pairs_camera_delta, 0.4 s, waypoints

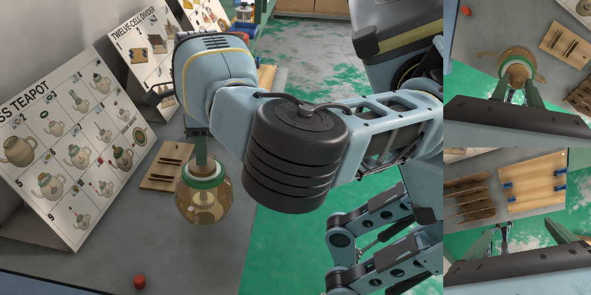R 119 -407 1153, 0 82 58, 23 -56 79, 110. L -40 10 752, 0 82 58, -4 -58 82, 35. Base. Camera 1409, 0 -82 -58

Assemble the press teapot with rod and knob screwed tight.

R: position x=+0 y=+0 z=+0 | L: position x=+0 y=+0 z=+0 rotation rx=+0.0 ry=-39.3 rz=-28.1 | base forward=+0 left=+0 turn_left=+0.0
